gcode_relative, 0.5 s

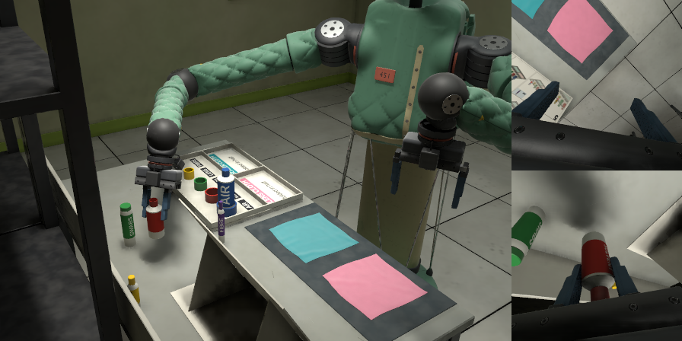R 854 -441 145, 41 9 -91, -22 98 0, 41. L 783 203 348, 0 0 -100, 0 100 0, 110. Base. Camera 1736 301 871, -79 -40 -47, -46 89 1

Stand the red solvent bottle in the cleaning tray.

T1 G91 G1 X-104.0 Y-55.7 Z9.7 A-0.3 B0.7 C-4.4 S37.4
T2 G91 G1 X0.0 Y0.1 Z0.0
